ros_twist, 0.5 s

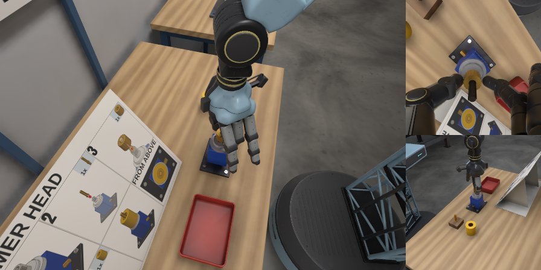R 654 -25 135, 0 1 -100, -53 85 1, 33, tips 0 -30 175, 30 105 172, 0 27 178, -30 96 175. Camera 696 323 618, 2 -57 -82, -100 -6 2

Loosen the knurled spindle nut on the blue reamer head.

twist: {linear: {x: 0.000, y: -0.001, z: 0.001}, angular: {x: -0.01, y: 0.00, z: -1.92}}
gripper: {position: 0.036}
thumb: {thumb_x: 0.000, thumb_y: -0.002, thumb_z: 0.000}
index: {index_x: 0.000, index_y: 0.018, index_z: -0.014}
middle: {middle_x: 0.000, middle_y: 0.002, middle_z: 0.000}
ring: {ring_x: 0.000, ring_y: 0.042, ring_z: -0.029}
